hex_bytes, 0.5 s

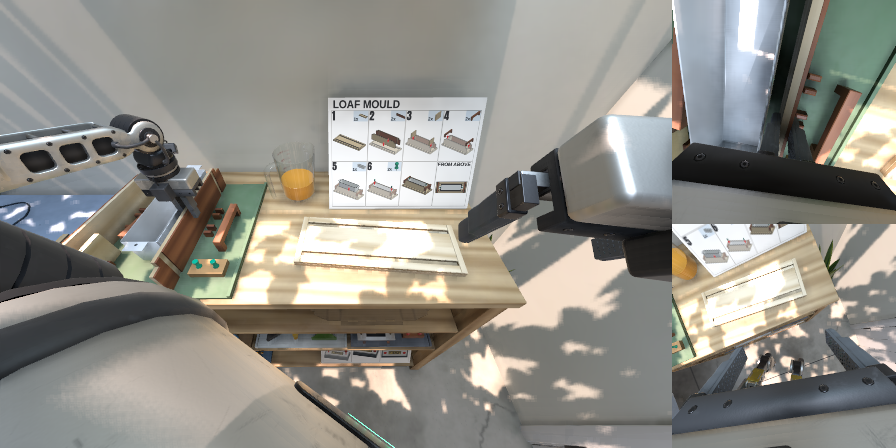R 187 163 129, 7 91 40, 99 0 -17, 110. L -373 408 407, 0 100 0, 100 0 1, 12. Base. Head 30 48. Camera 481, 0 74 67, 100 0 0

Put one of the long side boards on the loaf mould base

8008008008008008000008037E76BA800800800FFF800800800800800
